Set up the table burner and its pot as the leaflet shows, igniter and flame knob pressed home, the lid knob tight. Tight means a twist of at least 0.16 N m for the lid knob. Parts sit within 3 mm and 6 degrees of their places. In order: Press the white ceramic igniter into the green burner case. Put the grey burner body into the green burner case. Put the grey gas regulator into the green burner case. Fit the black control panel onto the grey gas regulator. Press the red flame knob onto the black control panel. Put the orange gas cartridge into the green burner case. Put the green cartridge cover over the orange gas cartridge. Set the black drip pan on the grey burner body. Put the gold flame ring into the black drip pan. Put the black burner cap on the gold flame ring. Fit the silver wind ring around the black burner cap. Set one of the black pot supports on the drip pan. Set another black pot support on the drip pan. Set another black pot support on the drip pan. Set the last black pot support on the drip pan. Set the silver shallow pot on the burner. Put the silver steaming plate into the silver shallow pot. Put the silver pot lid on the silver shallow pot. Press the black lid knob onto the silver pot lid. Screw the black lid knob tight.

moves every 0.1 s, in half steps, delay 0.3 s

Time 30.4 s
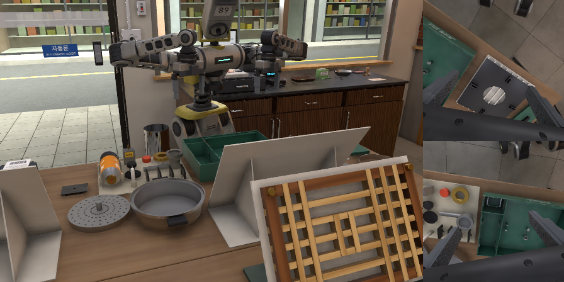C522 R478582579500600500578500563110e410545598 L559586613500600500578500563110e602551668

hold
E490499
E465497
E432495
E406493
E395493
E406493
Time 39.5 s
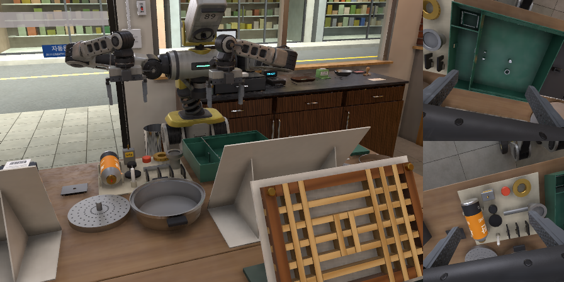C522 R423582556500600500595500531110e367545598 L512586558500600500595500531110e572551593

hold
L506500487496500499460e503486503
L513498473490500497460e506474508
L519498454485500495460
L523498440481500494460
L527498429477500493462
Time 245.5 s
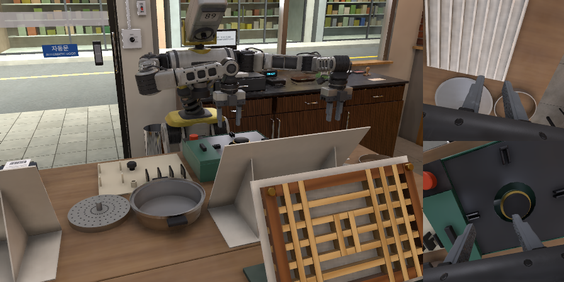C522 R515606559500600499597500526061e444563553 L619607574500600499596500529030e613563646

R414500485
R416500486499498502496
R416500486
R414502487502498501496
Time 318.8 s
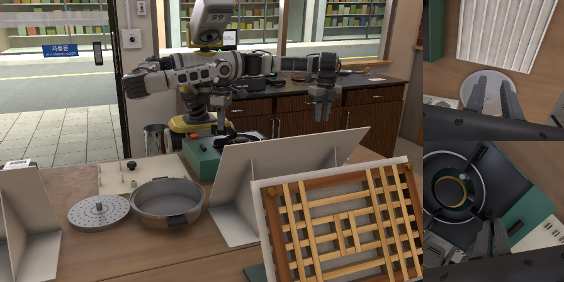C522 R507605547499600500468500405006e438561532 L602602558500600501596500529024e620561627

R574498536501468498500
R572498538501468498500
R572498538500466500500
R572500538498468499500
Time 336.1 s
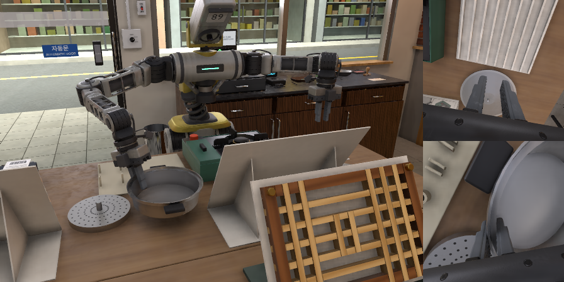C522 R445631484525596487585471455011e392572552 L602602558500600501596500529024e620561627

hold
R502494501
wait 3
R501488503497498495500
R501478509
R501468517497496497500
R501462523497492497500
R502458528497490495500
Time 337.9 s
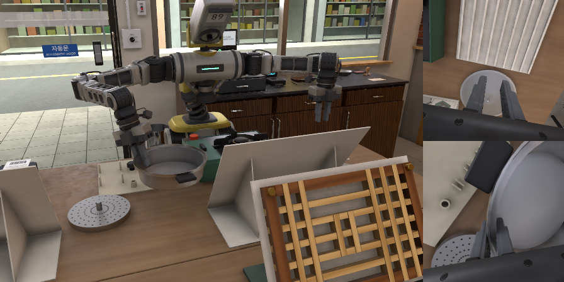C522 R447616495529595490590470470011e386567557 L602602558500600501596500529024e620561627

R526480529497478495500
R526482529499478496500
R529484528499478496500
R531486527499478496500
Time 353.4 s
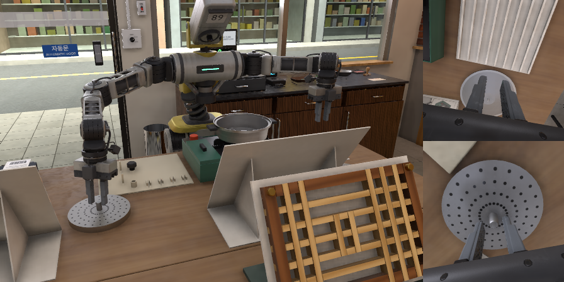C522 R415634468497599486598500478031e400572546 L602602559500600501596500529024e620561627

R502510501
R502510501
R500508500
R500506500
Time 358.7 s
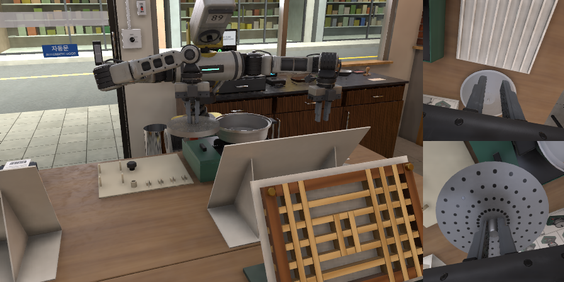C522 R483591523501599486600500509015e413555538 L602602558500600501596500529024e620562627

R549500545501492498500
R549504545500492500500e551488491
R549504545500494500500
R549504545500494500500
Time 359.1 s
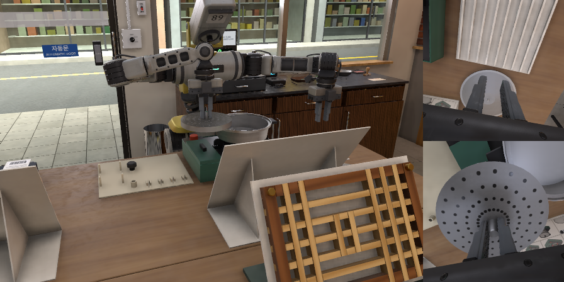C522 R495590534502599486599500514015e423551535 L602602558500600501596500529024e620562627

R551502544500492500500
R551500544500492500500
R551498544501492498500
R551500544501494498500
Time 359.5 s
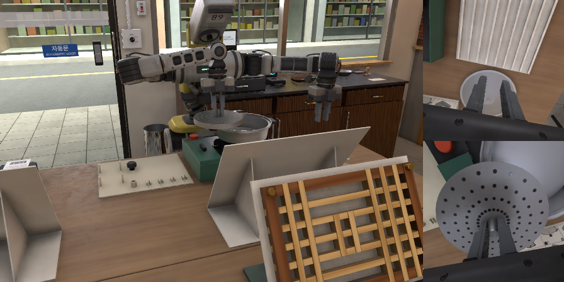C522 R505591543503599486598500519015e434549534 L602602559500600501596500529024e620561627

R551500544500494500500
R552502546500492500500
R551504546500492500500
R536506532
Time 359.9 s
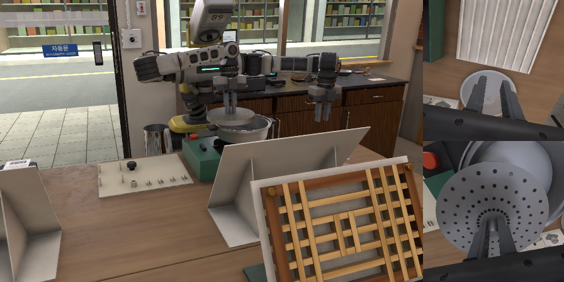C522 R518591553504599487597500525015e448548534 L602602558500600501596500529024e620561627

R520510517501498498500
R506512506501498498500
R501514503
hold
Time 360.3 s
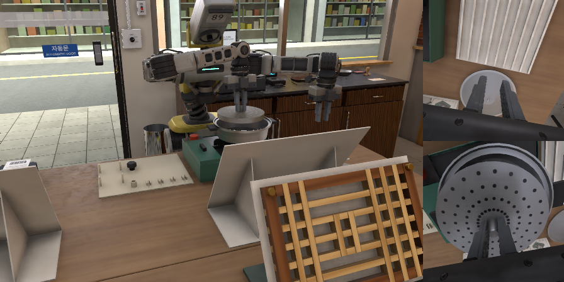C522 R526592561504599487596500529015e460547536 L602602559500600501596500529024e620561627

R500502500
hold
hold
R500502500
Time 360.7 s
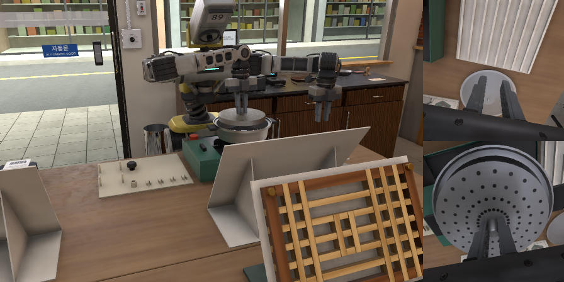C522 R527595562505599487595500530015e461549536 L602602558500600501596500529024e620561627

R500506500
R500510500
R502510501
R502510501
R502510501
R502510501
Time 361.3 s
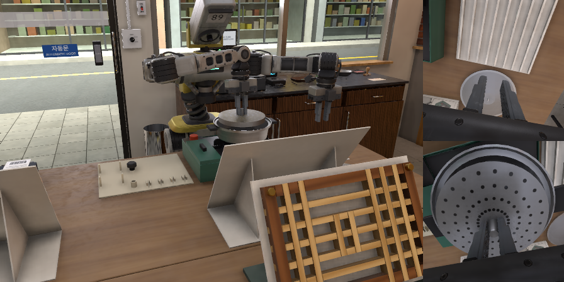C522 R527597562505599487595500530015e461549536 L602602558500600501596500529024e620561627

R502510501
R502510501
R503510499
R501510498
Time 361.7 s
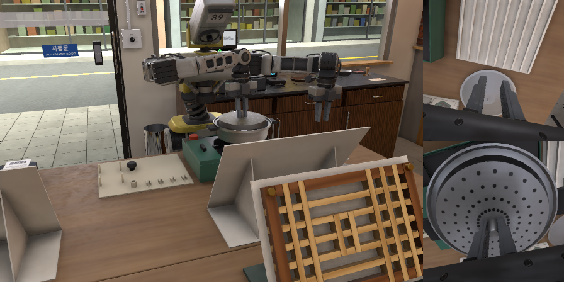C522 R528599562505599487596500530015e461551536 L602602558500600501596500529024e620561627

R501510498
R498512499
R498510499
R500510500
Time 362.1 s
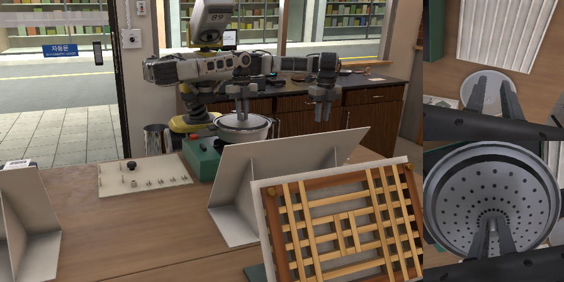C522 R528602562505599487595500530015e462552536 L602602558500600501596500529024e620561627

R500510500
R499510502
R500510500
R500510500
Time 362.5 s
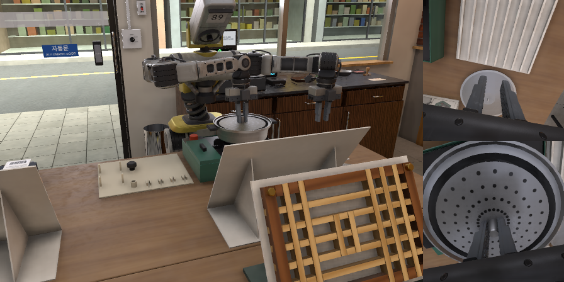C522 R528604562505599487596500530015e461553536 L602602558500600501596500529024e620561627

R500510500
R500510500
R501508498
R500508500
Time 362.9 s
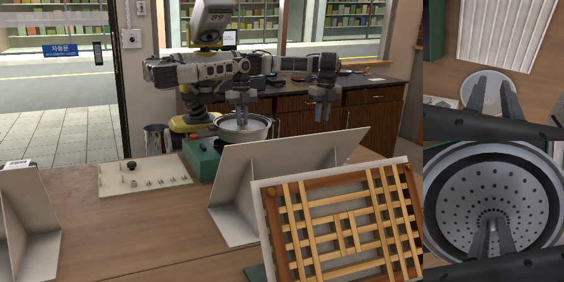C522 R528606562505599487595500530015e461555536 L602602558500600501596500529024e620561627

R500508500
R500506500
hold
hold
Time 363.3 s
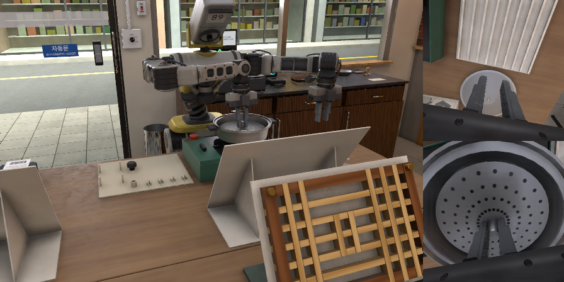C522 R528609561505599487595500530015e461556536 L602602558500600501596500529024e620561627

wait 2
R497500501
R497502501
hold
R500502500
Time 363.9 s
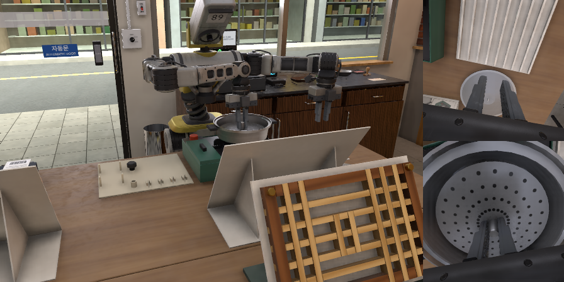C522 R528610561505599487595500530015e461556536 L602602558500600501596500529024e620561627

R500504500
hold
R500502500
R500502500
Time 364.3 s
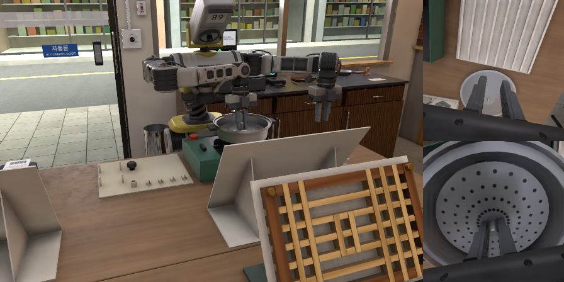C522 R528610562505599487595500530015e461557535 L602602558500600501596500529024e620561627

R500502500
R500498500
hold
hold
hold
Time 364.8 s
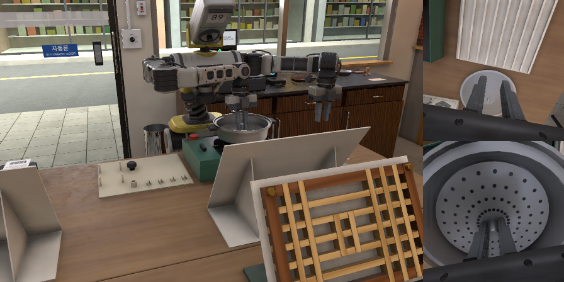C522 R528611562504599487596500530015e461557535 L602602559500600501596500529024e620561627

hold
hold
R500500500500500500515
R500502500500500500511
hold
R500502500
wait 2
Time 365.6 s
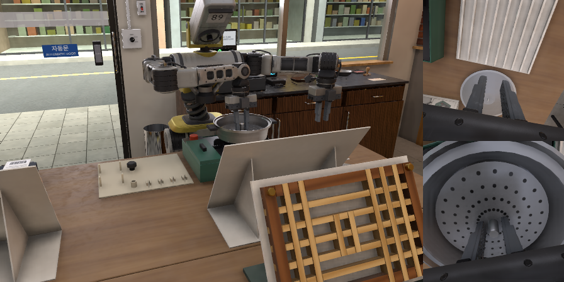C522 R528611562505599487595499530026e461557535 L602602559500600501596500529024e620561627

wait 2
R499488502
R501474503
R499456504
R496444505
R487444500500502500500
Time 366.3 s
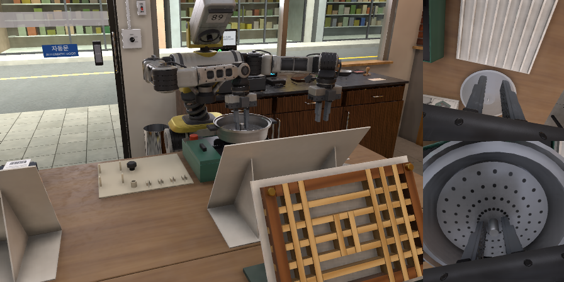C522 R528610562505599487595500530026e461557535 L602602558500600501596500529024e620561627

R474452496502506501500
R453466489502516501500 L501502496
R436480484502524501500 L503506490500498500500
R426492483504526501500 L507510485
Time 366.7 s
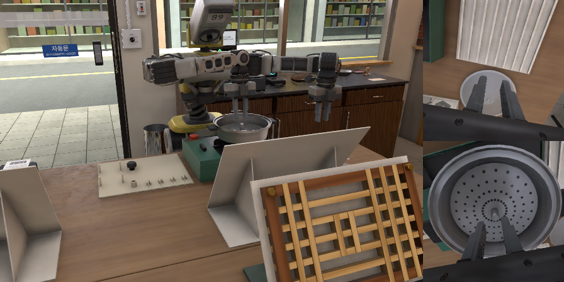C522 R526598562505599487596499529026e460551536 L602602559500600501596500529024e620561627

R419500483504528501528 L509512480500496500496
R419504485504528501500 L512516476
R420504487504528501500 L510518474500496500500
R421502490504528501500 L511520472500496500506
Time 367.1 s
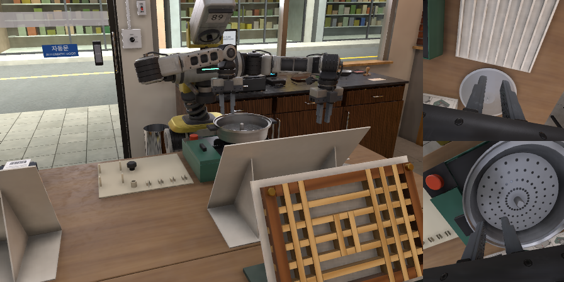C522 R512595559502599489599499512026e448549534 L603604556500600501595500530024e619562625

R420502487504526501500 L510518470498496499500
R420504487504526501500 L510516470498496499500
R420506487504528501500 L511516472500496500500
R419508485504528501500 L513516473500496500500
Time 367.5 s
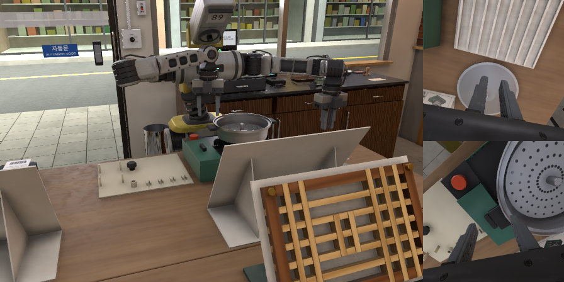C522 R494595556500600491600499490054e430551534 L606608550500600501594500533020e618563621

R419510483504528501500 L513516473500496500500
R423514484504528499500e413510548 L510518474499496497500
R426520487503528499500 L510520474499496497500
R430528488502528501500 L513520473500496500500
